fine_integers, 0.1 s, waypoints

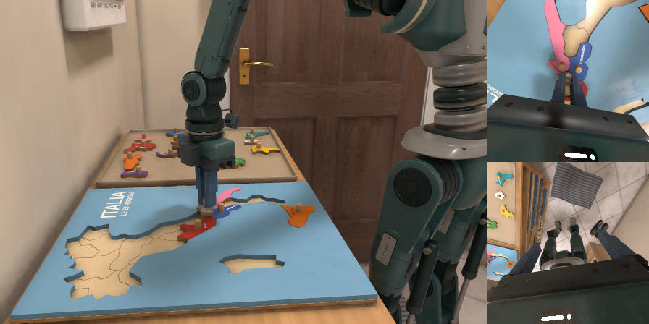R 332 -120 386, 0 0 -100, 0 -100 0, 110. L 131 579 44, 0 0 -100, -99 -13 0, 10. Base. Camera -531 973 375, 77 -55 -32, -59 -81 0
33154,-11989,38586,-31413,5,4,11000,13055,57872,4417,23633,-20690,83,1029,0,0,0

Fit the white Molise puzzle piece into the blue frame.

33181,-12004,38573,-31412,5,5,11000,13065,57854,4242,23518,-20845,127,19,-38,3,3
